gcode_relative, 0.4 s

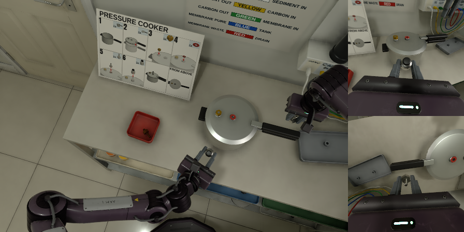R 536 -391 1052, 0 0 -100, 41 91 0, 23. L 458 -105 976, 70 -58 -43, -64 -77 1, 28. Camera 259 37 1912, 35 -3 -94, -8 -100 0

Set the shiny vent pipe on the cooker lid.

T1 G91 G1 X11.9 Y44.4 Z-1.3 A0.2 B0.3 C25.6 S0.5
T2 G91 G1 X0.0 Y0.0 Z0.0 A0.0 B0.0 C0.0 S19.7
